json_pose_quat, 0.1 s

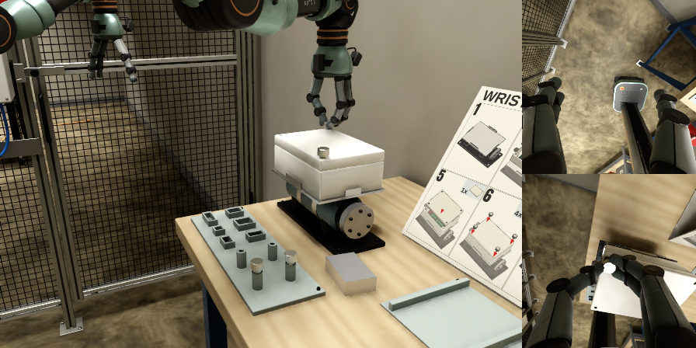R 625 -279 178, 1 0 -100, -24 -97 0, 8, tips 0 -15 145, 12 8 146, -12 11 146. L 547 297 242, 0 0 -100, 0 -100 0, 126, tips 0 75 145, 12 -74 147, -12 -74 147. Base. Camera -179 -666 384, 77 54 -34, 57 -82 -1
{"right": {"position": [0.625, -0.279, 0.178], "rotation": [0.000, -0.992, 0.123, -0.003], "gripper": 0.008, "thumb": [0.000, -0.015, 0.145], "index": [0.012, 0.008, 0.146], "middle": [-0.012, 0.011, 0.146]}, "left": {"position": [0.547, 0.297, 0.242], "rotation": [0.000, 1.000, 0.000, 0.000], "gripper": 0.126, "thumb": [0.000, 0.075, 0.145], "index": [0.012, -0.074, 0.147], "middle": [-0.012, -0.074, 0.147]}, "base": [0.000, 0.000, 0.000]}

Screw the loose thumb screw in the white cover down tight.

{"right": {"position": [0.624, -0.278, 0.179], "rotation": [0.000, -0.990, 0.144, -0.002], "gripper": 0.000, "thumb": [0.000, 0.006, 0.134], "index": [0.012, -0.009, 0.138], "middle": [-0.012, -0.006, 0.138]}, "left": {"rotation": [0.000, 1.000, 0.000, 0.001]}}
